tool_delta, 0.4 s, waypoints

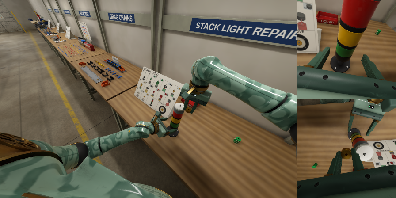R 198 366 322, 1 100 0, -81 1 59, 25. L 135 541 346, 80 43 42, 47 -2 -88, 84. Base. Camera 668, 0 68 73, 100 0 0

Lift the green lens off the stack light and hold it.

R522453563501500544476 L507498548499500501500 B500500500
